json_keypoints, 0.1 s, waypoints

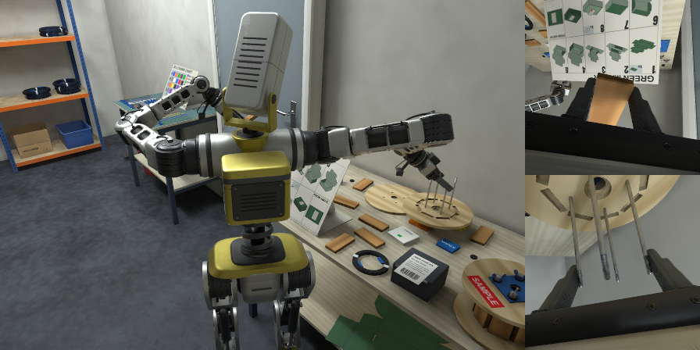R 140 -698 983, -19 -74 -64, 97 -25 0, 89. L 420 -6 1161, 0 -71 -71, 100 0 0, 45. Base. Camera -932 86 1620, 88 -11 -46, -13 -99 -2
{"right": {"points": [163.1, -608.8, 1059.9, 86.8, -684.3, 983.2, 192.8, -711.6, 982.8]}, "left": {"points": [420.4, 78.7, 1245.5, 452.6, -6.2, 1160.5, 387.5, -6.2, 1160.8]}, "base": [0.0, 0.0, 0.000]}

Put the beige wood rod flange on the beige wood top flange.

{"right": {"points": [192.2, -599.3, 1061.6, 121.9, -676.7, 984.7, 218.3, -700.3, 984.4]}, "left": {"points": [419.6, 79.5, 1245.5, 447.5, -5.4, 1160.8, 392.1, -5.7, 1161.0]}, "base": [0.0, 0.0, -0.001]}
